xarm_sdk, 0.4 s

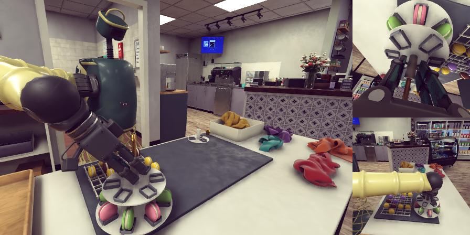R 852 -360 950, 14 60 -79, -98 22 -1, 33. Camera 1191 -568 1180, -66 71 -24, 73 68 2
arm.set_servo_cartesian([851.7, -360.0, 950.2, -179.4, 37.9, -102.3])
arm.set_gripper_position(251)

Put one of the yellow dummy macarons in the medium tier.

arm.set_servo_cartesian([838.9, -394.0, 997.2, -179.1, 36.3, -99.1])
arm.set_gripper_position(247)
